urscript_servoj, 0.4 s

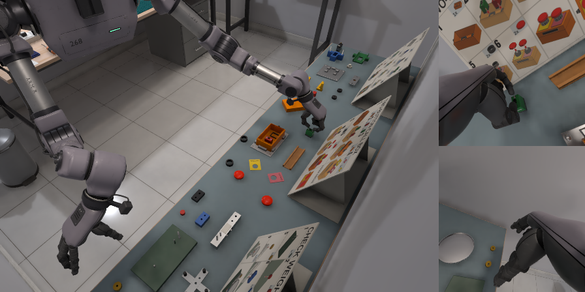R joints 28 1 97 140 111 -110, 562 -289 1039, 11 -1 -99, 4 -100 2, 96, tips 15 -12 123, 26 105 124, 5 106 125, -16 106 122, -40 102 103. L joints 19 36 49 41 -38 -9, 497 633 842, 0 0 -100, -95 -31 0, 6, tips 16 -31 109, 22 -61 110, 5 -44 74, -11 -40 66, -27 -37 59. Torso joints 576. Base. Camera 988 -228 1720, -55 41 -73, 62 79 -2
servoj([0.4872, 0.0216, 1.7011, 2.4500, 1.9393, -1.9286]) # right
rq_move(0) # right
set_thumb([0.015, -0.012, 0.123]) # right
set_index([0.026, 0.105, 0.124]) # right
set_middle([0.005, 0.106, 0.125]) # right
set_ring([-0.016, 0.106, 0.122]) # right
set_little([-0.040, 0.102, 0.103]) # right
servoj([0.3287, 0.6328, 0.8576, 0.7164, -0.6699, -0.1568]) # left
rq_move(238) # left
set_thumb([0.016, -0.031, 0.109]) # left
set_index([0.022, -0.061, 0.110]) # left
set_middle([0.005, -0.044, 0.074]) # left
set_ring([-0.011, -0.040, 0.066]) # left
set_little([-0.027, -0.037, 0.059]) # left
set_torso([0.576])
set_base([0.000, 0.000, 0.0000])

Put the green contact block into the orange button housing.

servoj([0.4869, 0.0219, 1.7014, 2.4509, 1.9397, -1.9286]) # right
servoj([0.3589, 0.6173, 0.7937, 0.7265, -0.6423, -0.2013]) # left
rq_move(255) # left
set_thumb([0.016, -0.036, 0.109]) # left
set_index([0.022, -0.053, 0.110]) # left
set_little([-0.027, -0.038, 0.058]) # left
set_base([0.000, 0.000, 0.0001])
